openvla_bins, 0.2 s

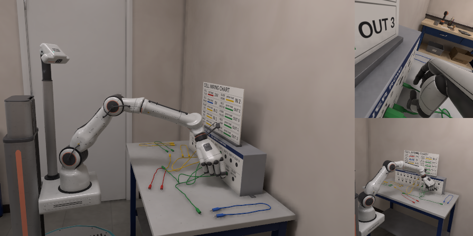R 210 286 1273, 27 90 34, 24 28 -93, 8, tips 23 46 154, 25 88 156, 9 63 98, -14 57 86, -30 56 78. Base. Camera 573, 4 -98 -20

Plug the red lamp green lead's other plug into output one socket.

126 128 127 128 127 128 14 128 128 128 128 127 128 128 128 128 128 128 128 128 127 128 128 128 128
